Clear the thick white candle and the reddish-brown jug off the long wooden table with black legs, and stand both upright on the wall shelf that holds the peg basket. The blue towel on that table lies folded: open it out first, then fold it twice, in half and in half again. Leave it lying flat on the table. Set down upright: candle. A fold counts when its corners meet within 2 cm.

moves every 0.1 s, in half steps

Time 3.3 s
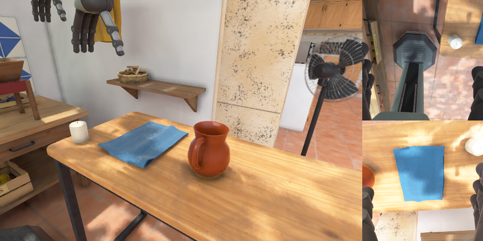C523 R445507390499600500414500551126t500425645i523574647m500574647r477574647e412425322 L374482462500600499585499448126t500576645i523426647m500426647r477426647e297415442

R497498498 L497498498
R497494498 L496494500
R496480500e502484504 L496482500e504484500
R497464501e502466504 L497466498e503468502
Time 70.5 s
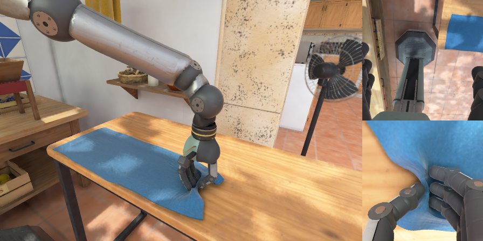C523 R514591355498600501414498551005t500494646i523517647m500517647r477514647e440489357 L374455462500600499585499448126t500576645i523426647m500426647r477426647e298387442

Ri500499499r500493499
Rt500507497i500496498m500495498r500496498
Rt500515493i500492497m500491497r500493497
Rt500522488i500487496m500487495r500489495
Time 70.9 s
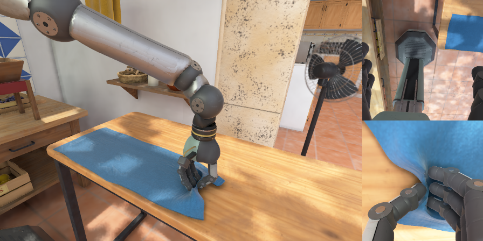C523 R514591355498600501414498551003t500497645i523514646m500517647r477510646e440489357 L374455462500600499585499448126t500576645i523426647m500426647r477426647e298387442

R496500500t500522487i500488496m500486495r500489495
R484480504498502499500
R469458510500502500500r500494497
R460438516
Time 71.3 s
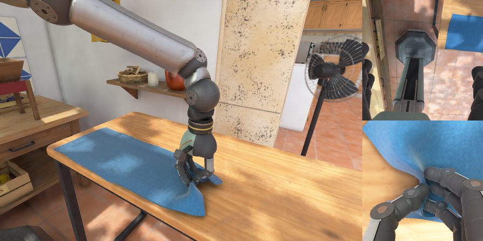C523 R512586357499600501415498552001t500500643i523511645m500518647r477503643e443482352 L375455462500600499585499448126t500576645i523426647m500426647r477426647e297387442

R463436516499498502500t500518489i500492497r500497499
R473458510
L496500500
hold
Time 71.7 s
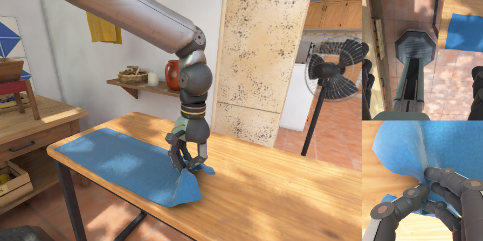C523 R508578359498600501414498551001t500500643i523511645m500519648r477503643e444472341 L374454461500600499585499448126t500576645i523426647m500426647r477426647e297387442

R497500501
hold
hold
R495496497
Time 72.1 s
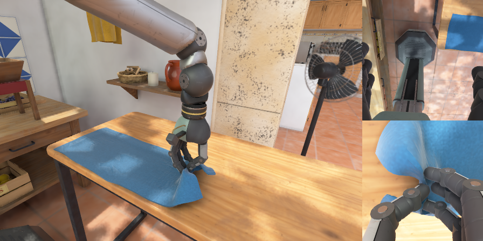C523 R508579359498600501414498551001t500500643i523511645m500519648r477503643e444472342 L375455462500600499585499448126t500576645i523426647m500426647r477426647e297387442

R497496498
R497498498
hold
hold
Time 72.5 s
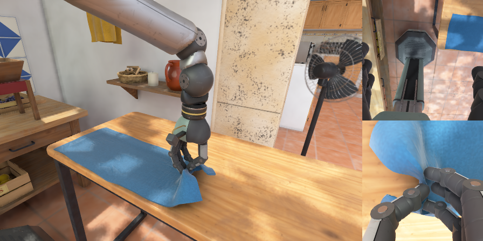C523 R508579359498600501414498551001t500500643i523511645m500519648r477503643e444472342 L374455462500600499585499448126t500576645i523426647m500426647r477426647e297387442

hold
hold
hold
hold
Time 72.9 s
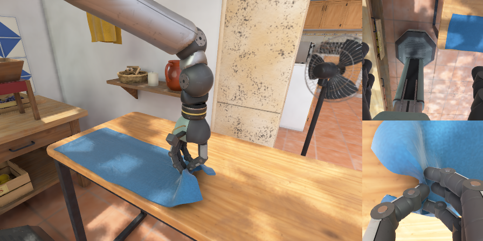C523 R508579359498600501414498551001t500500643i523511645m500519648r477503643e444472342 L374455462500600499585499448126t500576645i523426647m500426647r477426647e297387442

hold
hold
hold
hold
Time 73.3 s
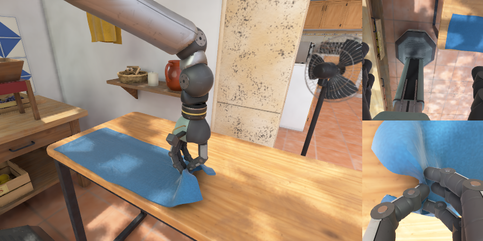C523 R508579359498600501414498551001t500500643i523511645m500519648r477503643e444472342 L374455462500600499585499448126t500576645i523426647m500426647r477426647e297387442

hold
hold
R464480518
R434462538501498498500
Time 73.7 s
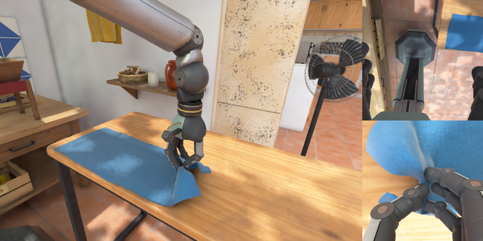C523 R504577362498600501414498551001t500500643i523511645m500519648r477502643e444471338 L375455462500600499585499448126t500576645i523426647m500426647r477426647e297387442

R423448545501496498500
R421448544
R425446546500498500500
R431448543500498500500
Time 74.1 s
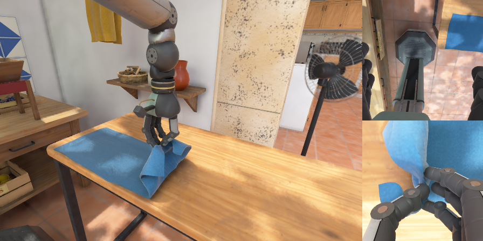C523 R488565371500600501413499549001t500500643i523511645m500519648r477502643e441464324 L374455462500600499585499448126t500576645i523426647m500426647r477426647e297387442

R457468526
R484488507499498502500
hold
hold
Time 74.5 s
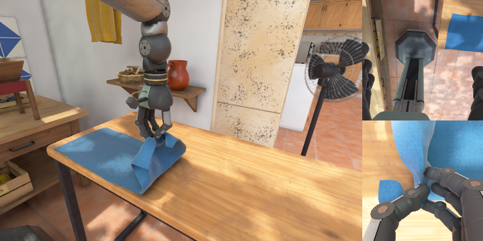C523 R484563373499600500413499548001t500500643i523511645m500519648r477502643e440463322 L375455462500600499585499448126t500576645i523426647m500426647r477426647e297387442

R496498500
hold
hold
hold
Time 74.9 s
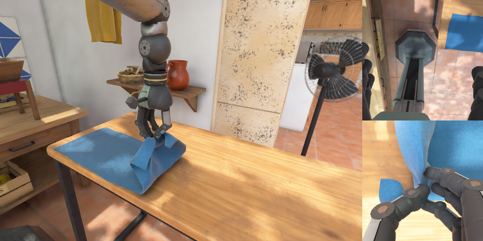C523 R484563373499600500412499548001t500500643i523511645m500519648r477502643e440463322 L374455462500600499585499448126t500576645i523426647m500426647r477426647e297387442

hold
R498498499
hold
hold
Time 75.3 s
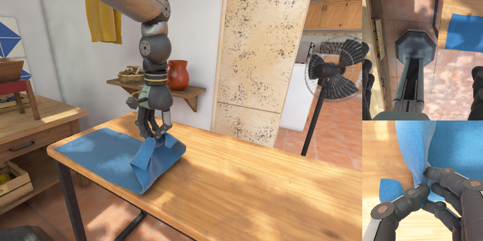C523 R484563373499600500412499548001t500500643i523511645m500519648r477502643e440463322 L375455462500600499585499448126t500576645i523426647m500426647r477426647e297387442

hold
hold
hold
hold
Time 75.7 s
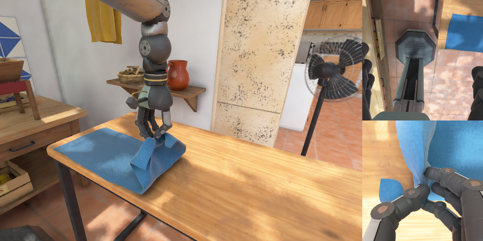C523 R484563373499600500412499548001t500500643i523511645m500519648r477502643e440463322 L374455462500600499585499448126t500576645i523426647m500426647r477426647e297387442

hold
hold
hold
R492494502
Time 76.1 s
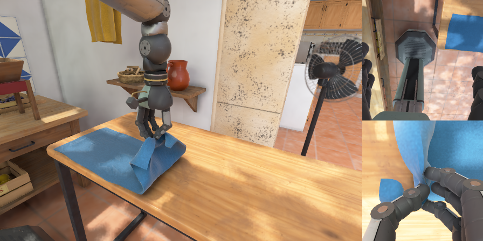C523 R484563373499600500412499548001t500500643i523511645m500519648r477502643e440463322 L374455462500600499585499448126t500576645i523426647m500426647r477426647e297387442

R463480520
R433466540
R417464551500498500500
R413472554500496500500
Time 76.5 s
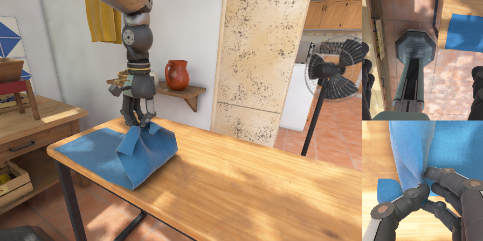C523 R473558380499600500412499548001t500500643i523511645m500519648r477502643e439462320 L374455462500600499585499448126t500576645i523426647m500426647r477426647e297387442

R413486551
R413498551500498500500
R414512552500496500500
R417522551
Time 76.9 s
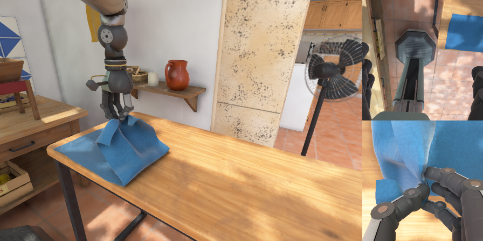C523 R454557391500600500411500546001t500500643i523511645m500519648r477502643e441463324 L374455462500600499585499448126t500576645i523426647m500426647r477426647e297387442

R418532550500498500500
R419538548500498500500
R422546547500498500500
R425552546500498500500
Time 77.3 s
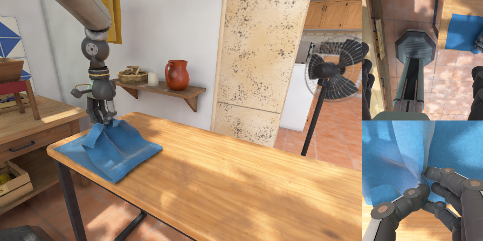C523 R435567403500600500410500544001t500501643i523511645m500519648r477502643e443467335 L374455462500600499585499448126t500576645i523426647m500426647r477426647e297387442

R427556543500498500500e508526570
R430558541501496498500
R440550537
R445546531
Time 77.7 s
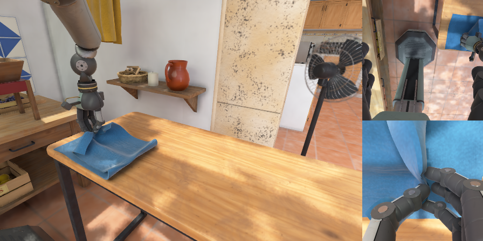C523 R421580411500600500410500543001t500501643i523511645m500519648r477502643e444474349 L374455462500600499585499448126t500576645i523426647m500426647r477426647e297387442

R451544529500498500500m500483494
R454542527
R470524515
R488506505
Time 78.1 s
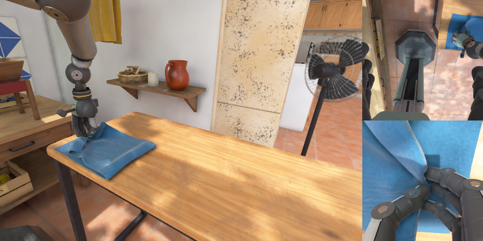C523 R414587416500600499409500542001t500501643i523511645m500519648r477502642e443480358 L374455462500600499585499448126t500576645i523426647m500426647r477426647e297387442

hold
R498498499
hold
hold
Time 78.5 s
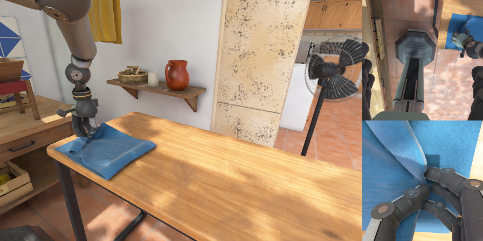C523 R414587416500600500409500542001t500501643i523511645m500519648r477502642e443480358 L374455462500600499585499448126t500576645i523426647m500426647r477426647e297387442

R499498502
R501500503
hold
hold
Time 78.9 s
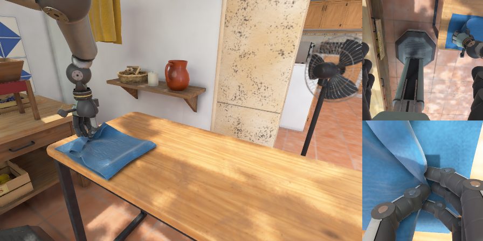C523 R414587416500600500409500542000t500501643i523511645m500519648r477502642e443480358 L374455462500600499585499448126t500576645i523426647m500426647r477426647e297387442

hold
hold
Rt500509493i500496498m500487495r500503501
Rt500490499i500506500m500497497r500514503
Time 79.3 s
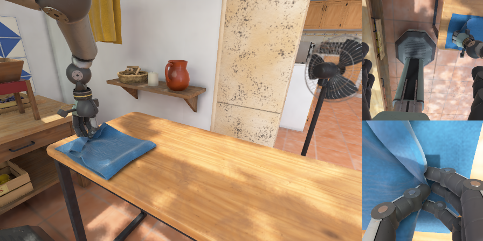C523 R414587416500600500409500542001t500501643i523511645m500519648r477503643e443480358 L374455462500600499585499448126t500576645i523426647m500426647r477426647e297387442

Rt500475502i500514501m500506499r500518504
Rt500475502i500516501m500509499r500522503
Rt500471502
Rt500478500i500506500
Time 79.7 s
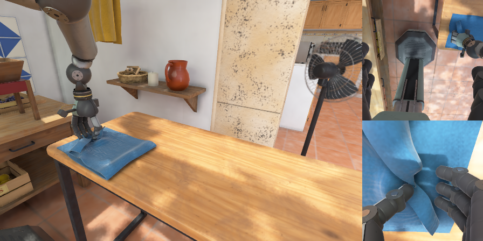C523 R414587416500600500409500542033t500476644i523526646m500526646r477524646e443480358 L374455462500600499585499448126t500576645i523426647m500426647r477426647e297387442

Rt500483500i500502500m500502500
Rt500489500r500502500
R491502504
R480508511t500497500
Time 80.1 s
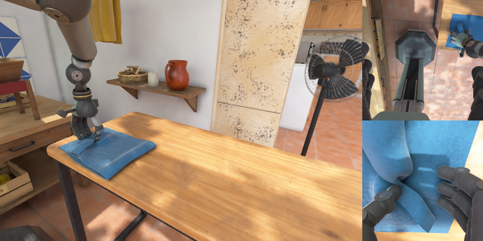C523 R414587416500600500409500542046t500464644i523527646m500527646r477527646e443480359 L374455462500600499585499448126t500576645i523426647m500426647r477426647e298387442

R468508519t500501500i500499500m500498500r500498500
R459502523t500509499i500496499m500495499r500495499
R458496524t500508500i500499500m500499500r500498500
R459488523t500501500i500507500m500508500r500508500
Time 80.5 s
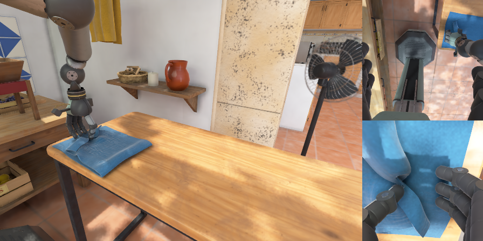C523 R405588421500600499409500542040t500467644i523525646m500524646r477524646e441483366 L374455462500600499585499448126t500576645i523426647m500426647r477426647e298387442

R470466515t500492501i500515501m500516501r500516501
R483438509t500490501i500515501m500515501r500516501e506472510
R494424503m500510500r500511500e511448509
R496424502e513434510
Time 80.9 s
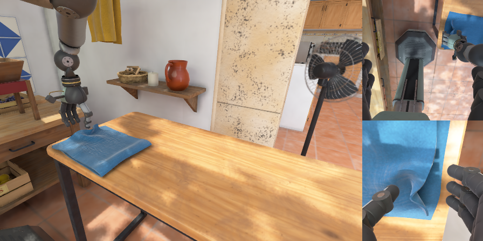C523 R402577423500600500409500542062t500460645i523539647m500539647r477539647e442478369 L374455462500600499585499448126t500576645i523426647m500426647r477426647e298387442

R497448501e505456512
R496478500e501484505
Re501496503
hold
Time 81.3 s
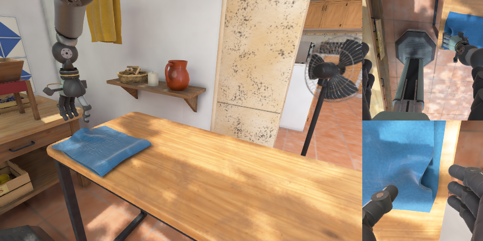C523 R402571423500600500409500542065t500458645i523541647m500541647r477541647e443472370 L374455462500600499585499448126t500576645i523426647m500426647r477426647e298387442

hold
R497498501500458500500t500501500i500499500m500499500r500499500e502478508
R497498501500416500500t500505500i500496500m500495500r500495500
R497496501500400500500i500495500r500492500
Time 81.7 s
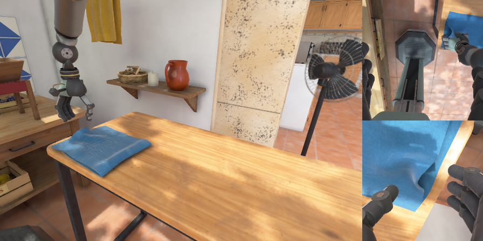C523 R402571423500600500400500504061t500460645i523539647m500539647r477539647e443468371 L374455462500600499585499448126t500576645i523426647m500426647r477426647e297387442

R498498499498400499500t500505500m500495500r500495500
R498498499498398499500t500505500i500495500m500495500r500495500e498488511
R498498499500396500500t500505500i500495500m500495500r500495500
R498498499500396500500t500501500i500499500m500499500r500499500
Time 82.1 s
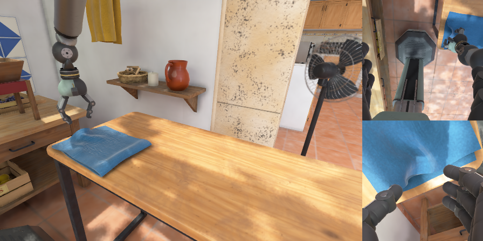C523 R402571423500600500425500434051t500465645i523534647m500533647r477533647e443466372 L374455462500600499585499448126t500576645i523426647m500426647r477426647e298387442

R498498499498400499500t500506499i500497499m500497500r500497500e500488507
R496498500497400501500t500502500m500499500
R496498500499398502500t500504500m500498500
R498498499500398500500t500508498i500495499m500495499r500495499 L496498500
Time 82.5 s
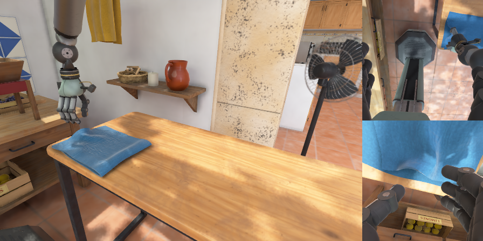C523 R402571423500600500490500400047t500468645i523532646m500532647r477531647e443464373 L374455462500600499585499448126t500576645i523426647m500426647r477426647e298388441

R499498497500398500500t500499500i500499500m500499500r500499500
R498498499500398500500t500499500
R497498501500400500500i500501501
R497498501498398499500r500501500
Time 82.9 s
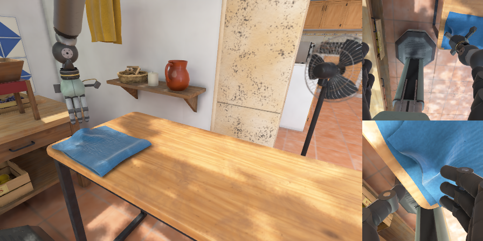C523 R402571423500600500561500421045t500468645i523531646m500531647r477530647e443463374 L374455462500600499585499448126t500576645i523426647m500426647r477426647e298387441

R496498500498404499500r500501500
R497498501500440500500t500499500
R498498499
R499498497500498500500
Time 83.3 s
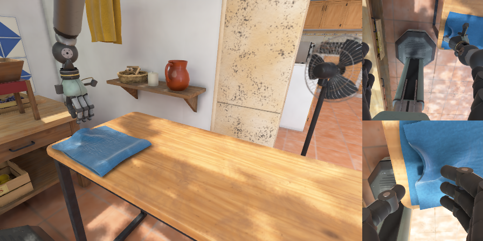C523 R402571423500600500585500448045t500468645i523531647m500531647r477531647e442462374 L374455462500600499585499448126t500576645i523426647m500426647r477426647e298387441

hold
R497500501499500497500
R495510504492500486500e484498555
R496520507485500475500
